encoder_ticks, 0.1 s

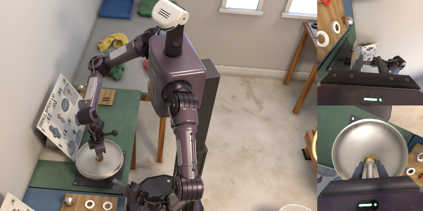R joints 61 12 -93 82 -77 -27 151, 395 8 114, 0 0 -100, -12 99 0, 39. L joints 17 61 -105 86 71 31 -27, 347 227 160, 74 -67 0, 0 0 100, 41. Torso joints 933. Base. Camera 440 1072 1476, -22 -69 -69, -97 25 5
2741,2184,992,2985,1174,1740,3765,39,2243,2745,854,3022,2860,2395,1740,41,933,0,0,2048

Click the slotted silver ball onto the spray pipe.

2806,2188,945,3028,1182,1798,3741,39,2242,2742,855,3018,2861,2396,1742,41,935,0,0,2048
